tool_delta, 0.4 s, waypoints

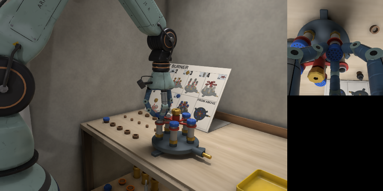R 57 237 735, -1 100 -1, -22 0 98, 27, tips 0 -22 146, 17 11 146, -19 10 147. Camera 379, 0 23 97, 100 0 0

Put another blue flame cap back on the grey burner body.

R500500509500500500485t500508497i492496496m509492495
